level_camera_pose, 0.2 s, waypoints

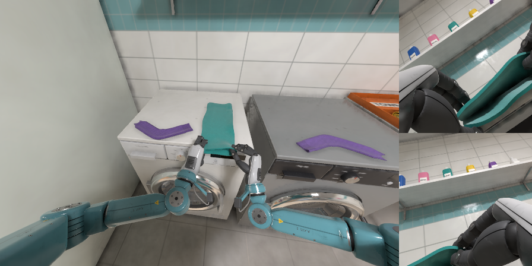R 135 373 350, -54 0 84, 57 -74 37, 0, tips 14 36 125, 21 51 126, 3 50 127. L 18 394 375, 31 43 85, -6 90 -43, 29, tips 15 -25 124, 21 -69 125, 5 -69 125. Base. Head 9 40. Camera 397, 0 65 76, 100 0 0
R534593337446500584557426537000t500500500i500500500m500500500 L505598344531543585494590457029t500500500i500500500m500500500 B500500500 E500500

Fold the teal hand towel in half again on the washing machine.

R535593337446499584557426536000t502518494i499489496m501493496 L504598344530544584493589456029m500499500 B501500500 E496500
